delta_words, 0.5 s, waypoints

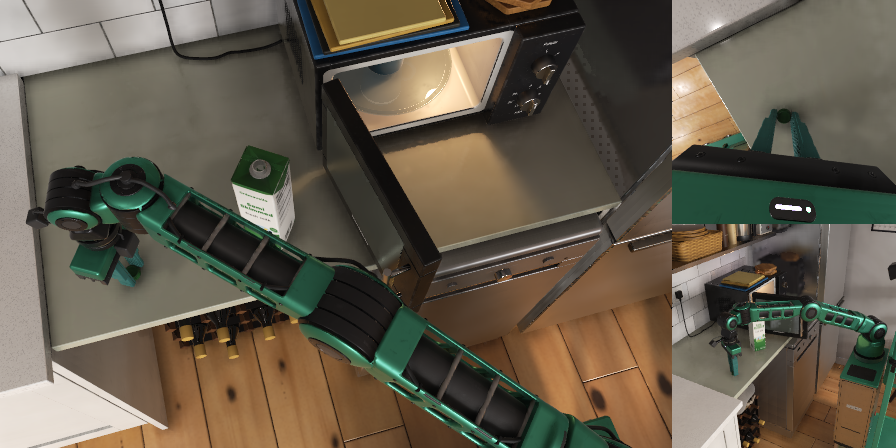R -337 1066 388, 0 100 0, 25 0 97, 26. Camera 1082, 1 91 41, 100 -1 0

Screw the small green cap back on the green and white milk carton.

R right 36 up 61 near 3 ccw 3 close 26
